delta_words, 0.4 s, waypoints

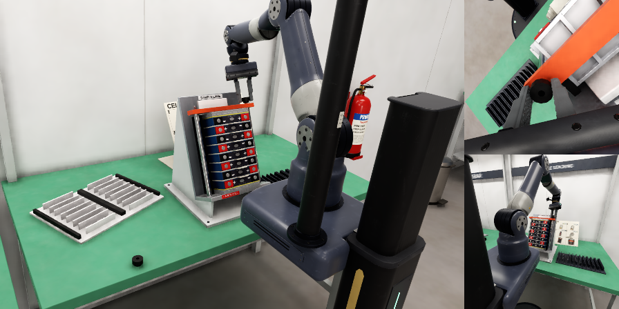R 77 349 1321, 24 91 -34, -97 20 -13, 29. Base. Camera 704, 3 40 92, 100 -8 0

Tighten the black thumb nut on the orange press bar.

R right 0 tipaway 10 cw 39 tipright 14 close 6 B500500500
